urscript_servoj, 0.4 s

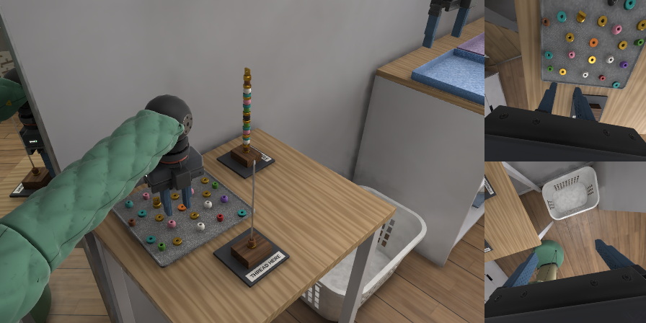R joints -9 122 27 113 -55 90 -146, 594 -440 362, 0 0 -100, 0 -100 0, 110. L joints 103 54 -97 114 98 -90 57, 698 246 117, -1 0 -100, -6 -100 0, 32. Torso joints 482. Base. Camera 106 528 712, 64 -49 -60, -60 -80 1
servoj([-0.1629, 2.1363, 0.4751, 1.9673, -0.9553, 1.5793, -2.5555]) # right
rq_move(0) # right
servoj([1.7958, 0.9455, -1.6942, 1.9983, 1.7123, -1.5734, 0.9870]) # left
rq_move(180) # left
set_torso([0.482])
set_base([0.000, 0.000, 0.0000])

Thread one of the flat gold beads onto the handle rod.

servoj([-0.1634, 2.1355, 0.4743, 1.9689, -0.9567, 1.5778, -2.5547]) # right
servoj([1.7275, 0.9586, -1.7230, 1.9984, 1.6407, -1.5104, 1.0213]) # left
rq_move(188) # left
set_torso([0.484])
set_base([0.000, 0.000, 0.0002])
